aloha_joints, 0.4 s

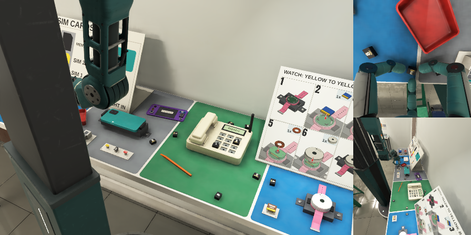R joints -102 2 78 -19 -44 -150, 27 363 6, 1 0 -100, -14 -99 0, 32, tips 0 -25 136, 21 12 136, -21 12 136. Torso joints 841. Base. Camera -268 -554 734, 55 57 -61, 72 -69 0
[-1.788, 0.037, 1.364, -0.338, -0.764, -2.618, 0.22, 0.000, -0.025, 0.136, 0.021, 0.012, 0.136, -0.021, 0.012, 0.136, 0.841, 0.000, 0.000, 0.000]

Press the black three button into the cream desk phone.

[-1.788, 0.037, 1.363, -0.338, -0.763, -2.617, 0.15, 0.000, -0.019, 0.136, 0.017, 0.010, 0.136, -0.017, 0.010, 0.136, 0.841, 0.000, 0.000, 0.000]
